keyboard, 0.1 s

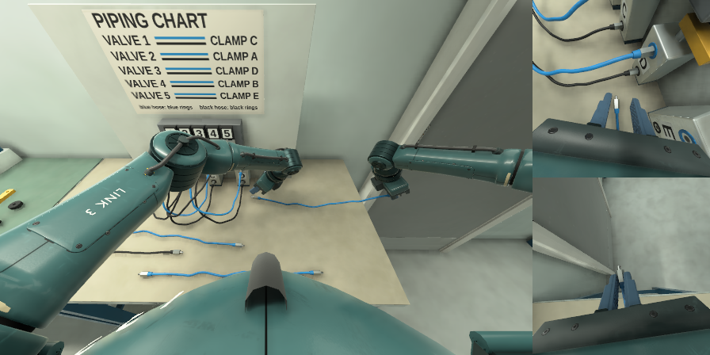R 422 459 381, 55 83 7, 11 1 -99, 11. L -38 500 447, -51 82 26, 47 0 89, 33. Base. Head 0 45. Camera 567, 0 71 71, 100 0 0

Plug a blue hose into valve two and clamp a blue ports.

R> x11 L> d1 f11 s2 z3
